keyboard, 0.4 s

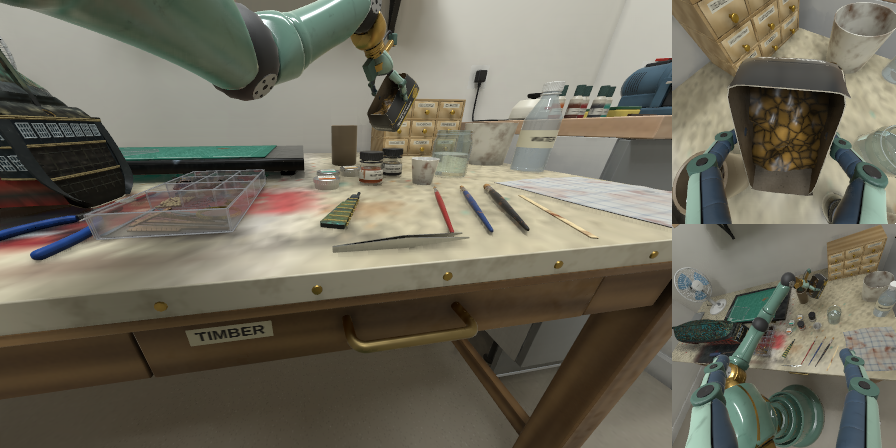R 233 -397 83, -45 57 68, 89 31 33, 83, tips 0 -50 96, 0 49 97. L 120 -63 571, 46 69 56, 68 13 -72, 61, tips 0 38 96, 0 -34 97. Head 36 23. Camera 91, 0 40 92, 100 0 0

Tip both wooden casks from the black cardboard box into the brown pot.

L> d3 f47 w1 k3 q5 l5 x15
